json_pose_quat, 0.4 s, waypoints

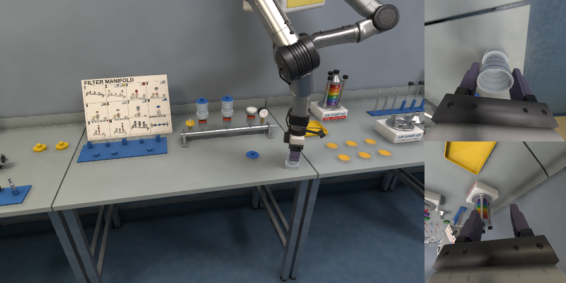R -10 -209 287, 9 -41 -91, 98 21 0, 53. L -187 105 65, 0 0 -100, -58 82 1, 57. Base. Camera -655 1032 732, 61 -59 -52, -70 -71 -1
{"right": {"position": [-0.010, -0.209, 0.287], "rotation": [0.168, 0.614, 0.759, -0.136], "gripper": 0.053}, "left": {"position": [-0.187, 0.105, 0.065], "rotation": [0.002, 0.302, -0.953, -0.002], "gripper": 0.057}, "base": [0.000, 0.000, 0.000]}

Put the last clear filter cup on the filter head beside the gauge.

{"left": {"position": [-0.187, 0.105, 0.078], "rotation": [0.001, 0.302, -0.953, -0.002], "gripper": 0.047}}
